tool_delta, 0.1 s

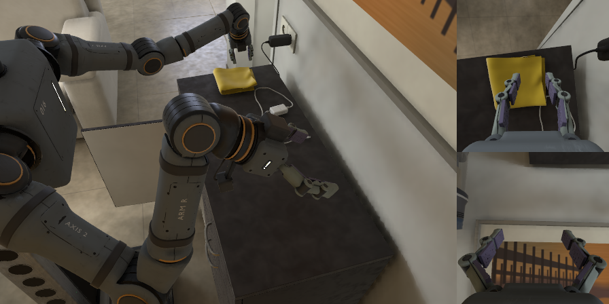R 139 406 358, 83 53 18, -22 1 98, 106. L 43 696 1162, 9 91 41, 98 -15 11, 50. Camera 1671, -1 73 69, 100 1 0

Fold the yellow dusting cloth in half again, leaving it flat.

R500500499 L502498502499497493500
